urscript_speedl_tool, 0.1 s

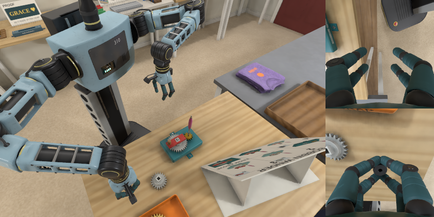R -145 650 192, 0 100 0, -82 0 -57, 0, tips 19 -4 130, 19 7 131, -19 5 131, -19 -6 131. L -14 576 606, 0 100 0, -53 0 85, 46, tips 19 31 131, 19 -31 131, -19 -31 131, -19 31 131. Base. Camera 1531, -2 75 66, 100 3 0

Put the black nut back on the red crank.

speedl(in_tool([-0.009, -0.069, -0.033, 0.01, 0.00, -0.22]), a=5) # right
rq_move(254) # right
set_thumb([0.000, 0.000, 0.000]) # right
set_index([0.000, 0.000, 0.000]) # right
set_middle([0.000, 0.000, 0.000]) # right
set_ring([0.000, 0.000, 0.000]) # right
speedl(in_tool([0.000, 0.000, 0.000, 0.00, 0.00, 0.00]), a=5) # left
rq_move(149) # left
set_thumb([0.000, 0.000, 0.000]) # left
set_index([0.000, 0.000, 0.000]) # left
set_middle([0.000, 0.000, 0.000]) # left
set_ring([0.000, 0.000, 0.000]) # left
set_base([0.000, 0.000, 0.00])
